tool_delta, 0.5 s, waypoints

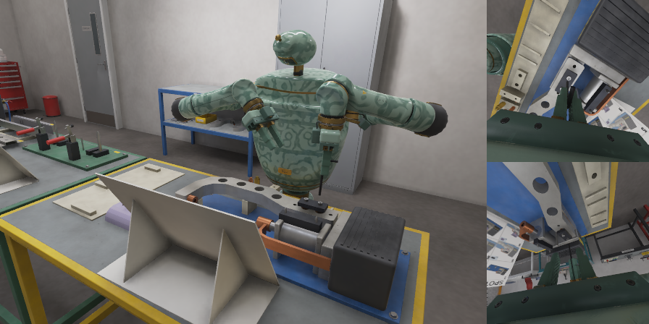R 106 295 923, 49 71 -50, 71 0 70, 32. L 229 323 789, -1 100 0, -24 0 -97, 5. Base. Camera 545, 1 36 93, 100 -2 0

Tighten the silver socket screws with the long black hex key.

R500500500500500500500 L464474450530471447495 B500500500
